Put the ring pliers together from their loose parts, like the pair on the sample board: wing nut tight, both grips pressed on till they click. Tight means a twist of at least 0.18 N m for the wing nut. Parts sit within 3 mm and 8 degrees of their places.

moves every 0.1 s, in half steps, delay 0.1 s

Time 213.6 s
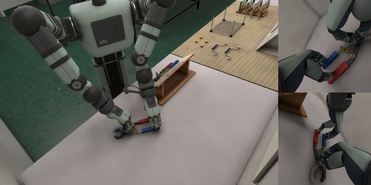C544 R468663368500600499592499461000t513532604i518541604m503550605r490548602e411555388 L495665371500600499473501596037t512485604i518436605m503436605r490435602e514561427

Rt499500500i501500500m499501500r500501500
Rt500500499i502501500
Rt500500499m500501500r500501500
Rt500500499i500501500m500501500r500501500
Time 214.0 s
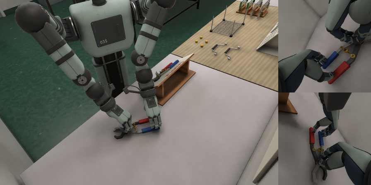C544 R468663367501600500586499449004t512530604i518543605m502551605r490549602e414554390 L495665371500600499473501596037t512485604i518436605m503436605r490435602e514561427

Rt500497500i500502500m500503500r500503500
Rt501493500i500511500m500507499r500507500
Rt501490501i500514500m500509500r500508500 Lt501501501
Rt500489501i500515500m501510500r500511500 Lm500499501
Rt500491500i500511500m501508500r500509500
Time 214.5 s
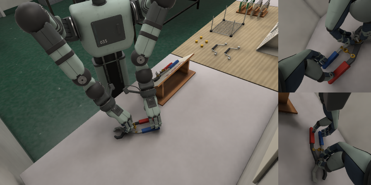C544 R468663367500600500586499449018t513524604i518552605m502558605r489556602e414554390 L495665371500600499473501596037t512485604i518436605m503436605r490435602e514561427

Rt500494500m501504500r500505500
Rt500497500m501500500
Li499498501
Rm500499500 Lt502502500
